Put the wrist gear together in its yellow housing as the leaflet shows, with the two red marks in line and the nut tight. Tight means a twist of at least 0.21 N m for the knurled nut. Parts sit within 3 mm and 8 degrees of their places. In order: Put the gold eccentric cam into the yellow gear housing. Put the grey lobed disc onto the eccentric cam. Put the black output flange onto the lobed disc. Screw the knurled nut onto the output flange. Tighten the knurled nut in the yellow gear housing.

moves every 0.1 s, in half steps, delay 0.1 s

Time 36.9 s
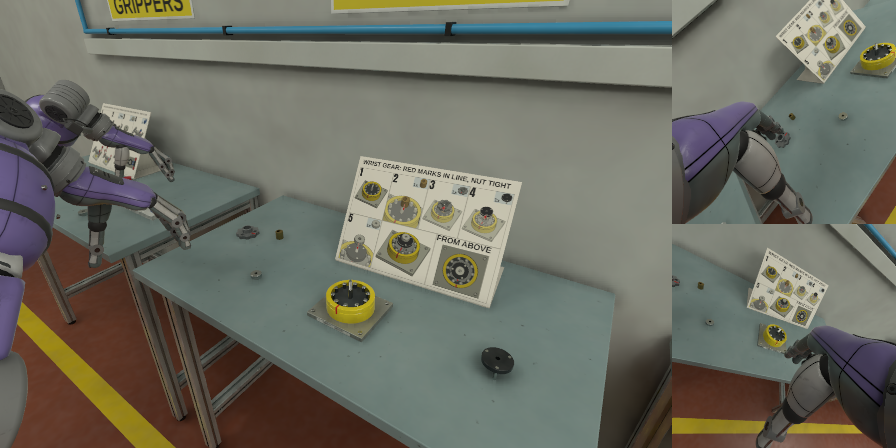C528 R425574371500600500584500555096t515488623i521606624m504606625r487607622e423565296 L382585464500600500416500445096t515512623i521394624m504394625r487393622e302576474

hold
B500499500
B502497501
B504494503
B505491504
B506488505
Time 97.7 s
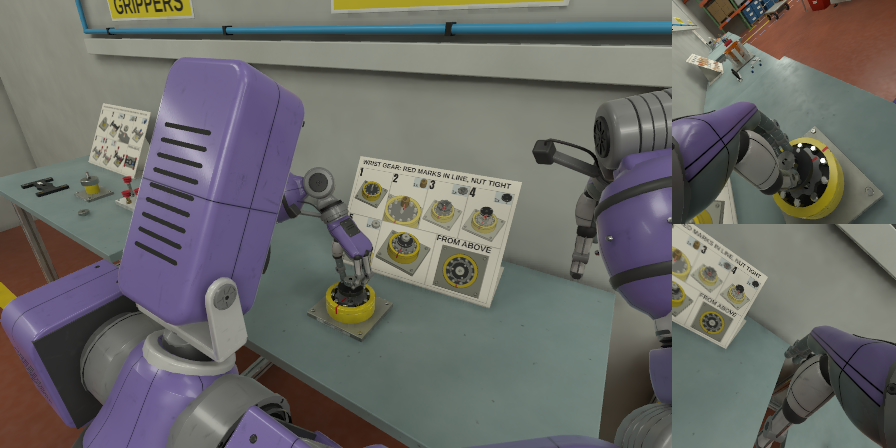C528 R586575365500600500559500581096t515488623i521606624m504606625r487607622e566575290 L505629425499600501436499577022t517472624i523435625m506435624r490458556e423598432

L502500499500482500500t500501500i500499500r500501501
L502500499500422500500t499501500m500499500e428492509
L500500500500392500500i500499500m500499500
L497500499499388498500
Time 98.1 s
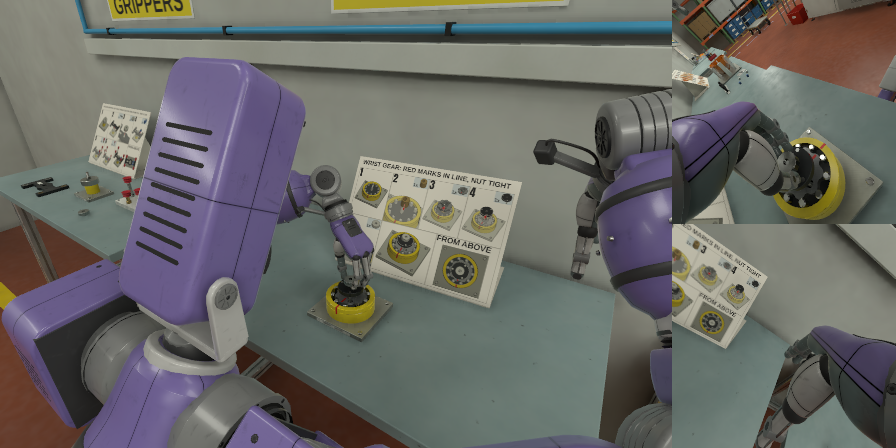C528 R586575366500600500559500581096t515488623i521606624m504606625r487607622e566575290 L505629425499600501431499572026t516475625i524433625m506434625r490458557e421598432

L499500498499392498500
L500498500499394498500e460468496
L500500500499396498500t501499499
L499500498500398500500i500501500e513486499
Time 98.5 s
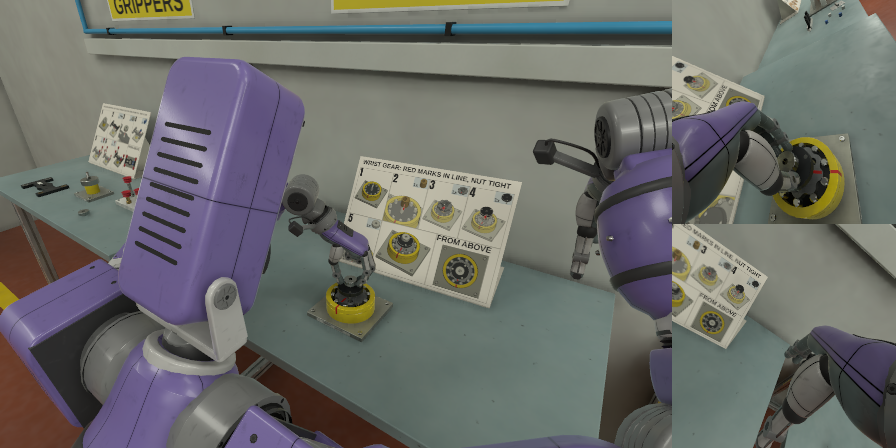C528 R586575365500600500559500581096t515488623i521606624m504606625r487607622e566575290 L505629425499600500400499500027t516475625i524433625m506433625r490458557e408593432

L502498499500396500500i500502500
L503500501500388500500
L500500500500384500500e588468491
L500500500501380502500t500499500i499501500e602458482
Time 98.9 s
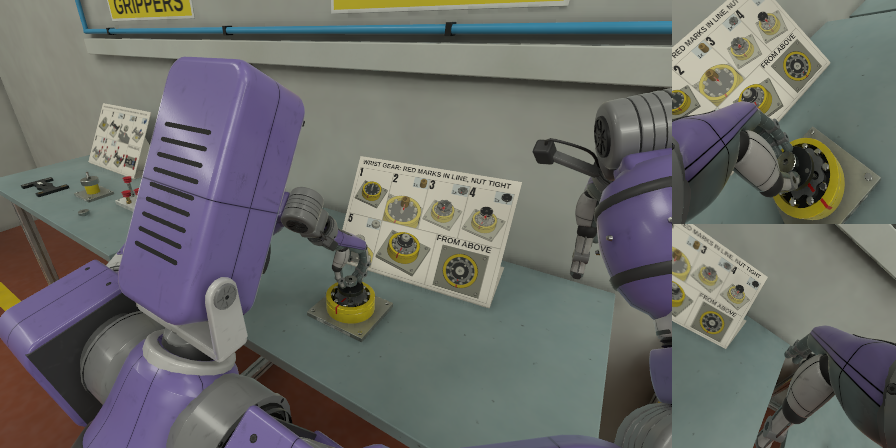C528 R586575365500600500559500581096t515488623i521606624m504606625r487607622e566575290 L505629424500600499429499430027t517475624i524433625m506433625r490458557e416589432

Re502504503 L500500500501378502500t498500501i500498501m500500501r500501507e604432467
L500500500501414502500t498499500i500499500r500501509e572434468
L498498501502458503500t499492498i500503499m500504499r500501506
L498498501501486502500t501484496i499508498m500508497r500499499e515484491
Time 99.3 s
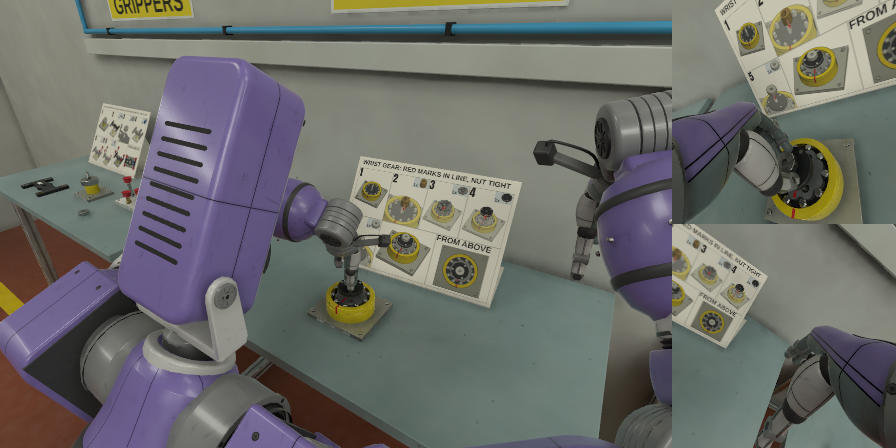C528 R586575365500600500559500581096t515488623i521606624m504606625r487607622e566576290 L505629424501600499499499400027t515475624i524432625m506433625r490460562e434578427

Lt501483496i499509498m500508497r500500497
Li499507499r500500497
Lr500500497
L498500501500504500500
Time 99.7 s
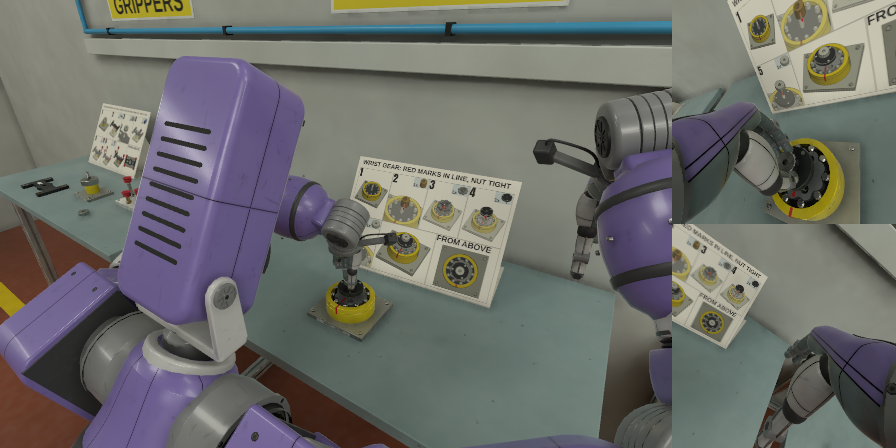C528 R586575365500600500559500581096t515488623i521606624m504606625r487607622e566575290 L505629424500600500505500400022t515473624i524435625m506435624r490459561e435576425

L499500503500540500500t501486496i499506498m500505498r500499497
L499500503498586501500t501488497i499505499m500504499r500499497e423506519
L498500501500614500500t501489497i499504499m500503499
L500500500500624500500r500499498
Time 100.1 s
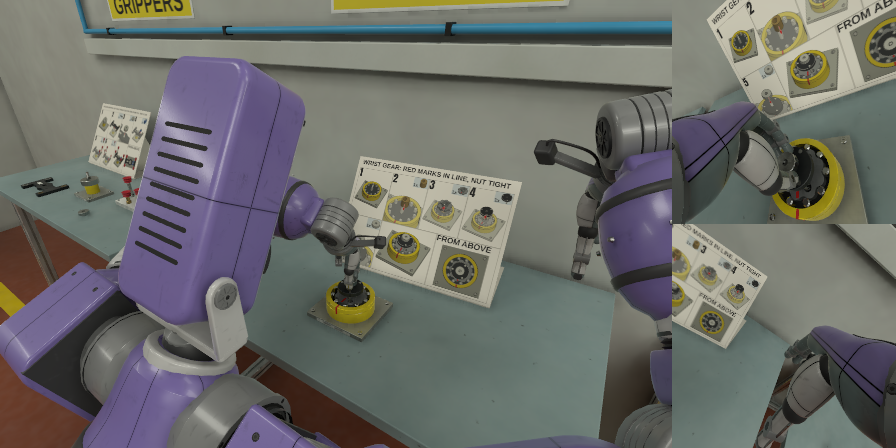C528 R586575365500600500559500581096t515488623i521606624m504606625r487607622e566575290 L505629425500600499476499403022t515473624i524436625m506436624r490458558e428576428

L500500500500616500500t499490498r500499499e411534512
L500500500499608498500m500503499
L500500500499604498500t499491498
L501500502499602498500
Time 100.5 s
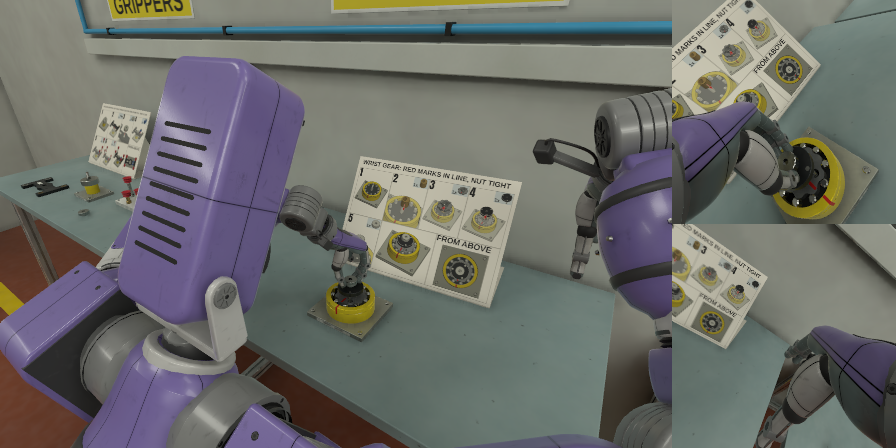C528 R586575365500600500559500581096t515488623i521606624m504606625r487607622e566575290 L505629424499600500412499453023t516473624i523435625m506435625r490457556e410583431

L501500502499600498500t499492498i500504499m500503499
L503500501499602498500t499493498e529558508
L503500501499610498500m500502499e554564507
L501500502497614499500t499493498
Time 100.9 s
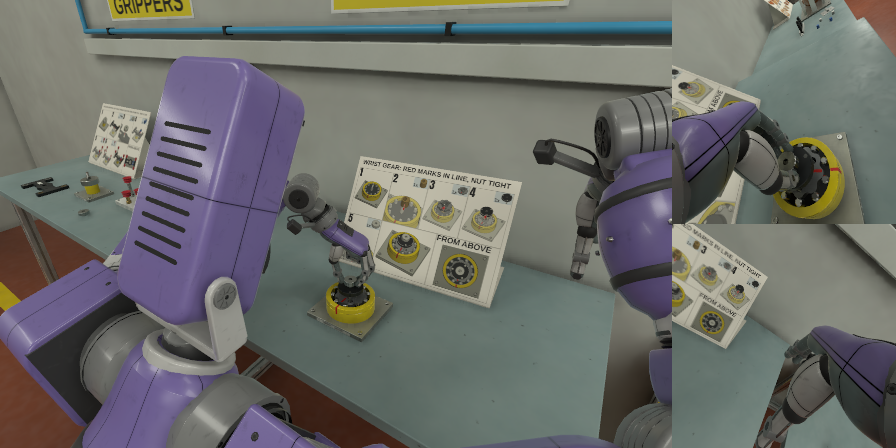C528 R586575365500600500559500581096t515488623i521606624m504606625r487607622e566576290 L505629424499600501403499525023t516473624i524434625m506435625r490457556e410592432

L502500499500618500500
L503500498499592498500t499497500i500502500m500501500
L502500499497544499500t500501500i500501500
L500500500500480500500t500501500i500499500m500499500
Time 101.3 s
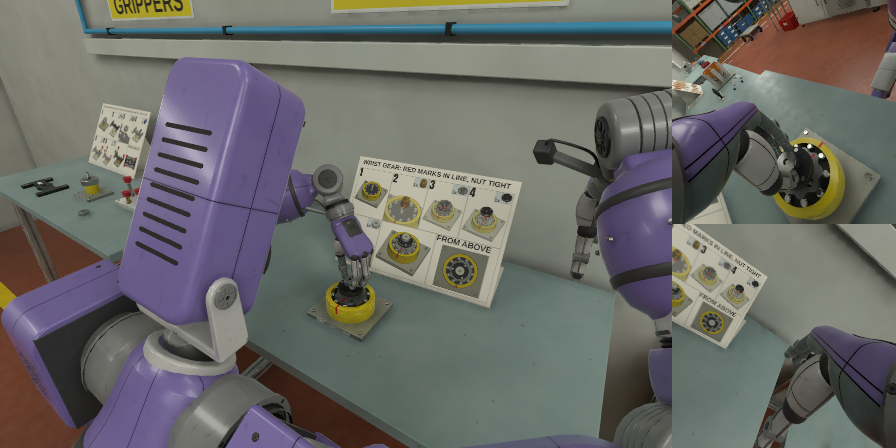C528 R586575366500600500559500581096t515488623i521606624m504606625r487607622e566576290 L505629425500600500448500586024t516473624i524434625m506435625r490457556e427598431

L500502500501422502500t500502500i500498500m500498500e428492509
L498502501500392500500
L497500499499386498500
L499498498499388498500t500499500
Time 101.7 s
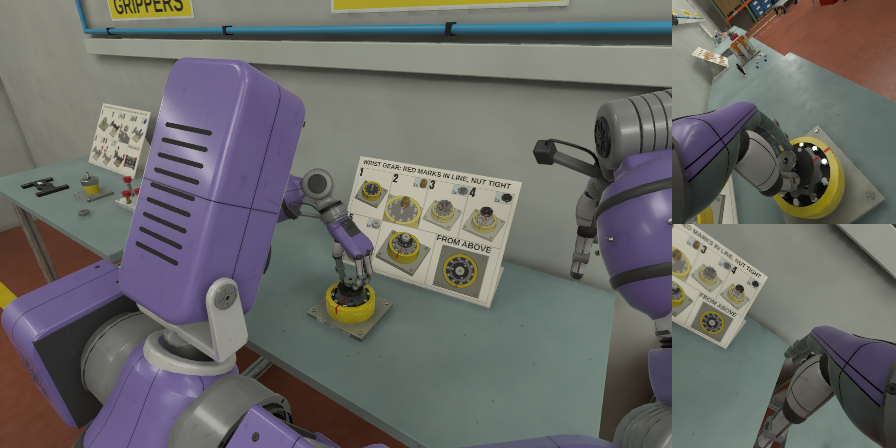C528 R586575366500600500559500581096t515488623i521606624m504606625r487607622e566576290 L505629425499600501418499557028t516475624i524432626m506433625r490457556e417597432

L501498497499396498500
L501500497499400498500
L500500500500398500500t499500500m500499500r500501503
L500500500500394500500e539486499
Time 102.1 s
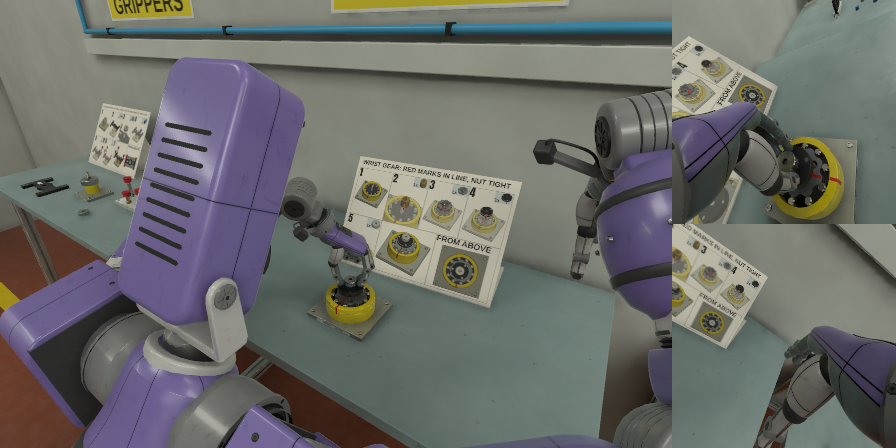C528 R586575365500600500559500581096t515488623i521606624m504606625r487607622e566576290 L505629424499600499404499473028t516475624i524432626m506432625r490457556e409591432

L500500500502388499500
L502500499500384500500r500501503e588468491
L502500499501376502500r500501504e606454482
L500498500501378502500t500498500i499502500m500501500r500501507e607432468
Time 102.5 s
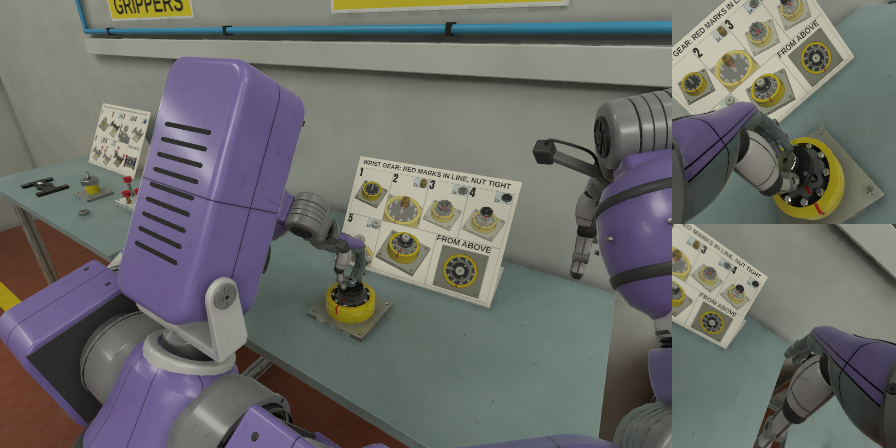C528 R586575366500600500559500581096t515488623i521606624m504606625r487607622e566576290 L505629424500600499445499417028t515475624i524432626m506432625r490458559e420587431

L500498500501416502500t500497500r500501505e570436469
L498498501502462503500t501492498i499504499m500503499r500500502e534458479
L498500501501526502500t501486496i499506498m500505498r500500497
L501502502498584501500t502483495i499508498m500507498e426502517
